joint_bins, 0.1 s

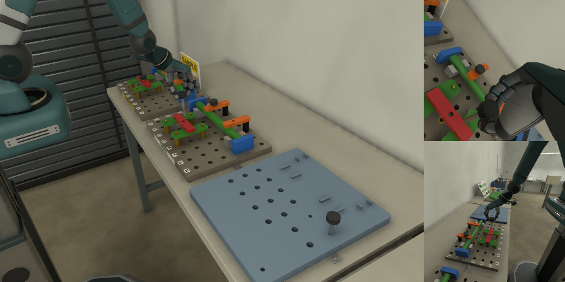R joints -7 27 133 -18 -3, 515 69 1054, 2 -3 -100, 99 16 1, 24, tips 15 27 124, 24 66 125, 6 66 125. Torso joints 814. Base. Camera 73 -874 1529, 42 73 -54, 84 -53 -6

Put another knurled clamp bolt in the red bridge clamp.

126 133 126 124 128 26 128 128 128 128 128 128 128 128 128 128 128 128 128
